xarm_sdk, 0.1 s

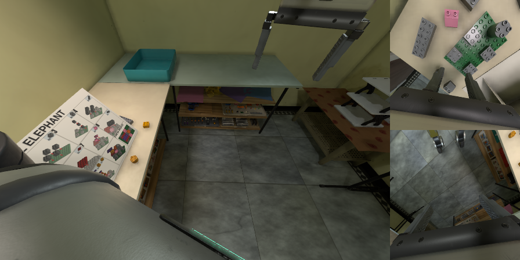R 444 -24 1219, 0 0 -100, 0 100 0, 110. L -53 659 856, 0 0 -100, 82 -57 0, 50. Base. Head 25 50. Camera 110 33 1345, 58 27 -77, 42 -91 0
right.set_servo_cartesian([443.8, -24.3, 1218.9, -180.0, 0.0, -180.0])
right.set_gripper_position(850)
left.set_servo_cartesian([-52.6, 658.8, 855.9, 180.0, -0.2, 55.0])
left.set_gripper_position(388)
base.move(0.0, 0.0, 0.0)
head.move(25.1, 50.0)

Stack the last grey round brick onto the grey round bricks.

right.set_servo_cartesian([443.9, -24.5, 1219.0, -180.0, 0.0, -180.0])
left.set_servo_cartesian([-84.7, 645.6, 856.8, 180.0, -0.2, 62.1])
base.move(-0.2, 0.0, 0.0)
